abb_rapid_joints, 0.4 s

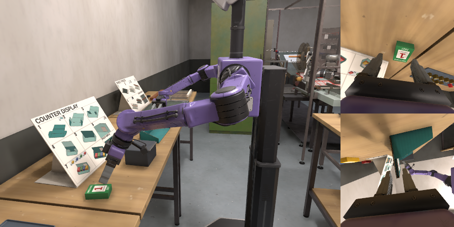R joints 77 67 75 81 13 -75 -91, 518 -259 988, 10 95 -31, -99 11 0, 30. L joints 53 84 111 103 49 62 -158, 531 473 954, 45 9 -89, -21 98 -1, 77. Torso joints 832. Base. Camera 178 1159 1374, 16 -95 -27, -99 -16 -3
T_ROB_R: MoveAbsJ [76.8,67.3,75.1,81.1,12.5,-75.1,-91.4], vmax, fine, tool0;
T_ROB_R: g_MoveTo 30.3;
T_ROB_L: MoveAbsJ [53.3,84.5,111.4,103.3,49.4,62.0,-158.1], vmax, fine, tool0;
T_ROB_L: g_MoveTo 77.3;
Set_torso [831.5];
Set_base [0.0,0.0,0.0];

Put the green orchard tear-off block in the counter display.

T_ROB_L: MoveAbsJ [52.7,85.0,110.4,101.1,51.6,57.9,-160.8], vmax, fine, tool0;
Set_base [-0.1,0.0,0.0];
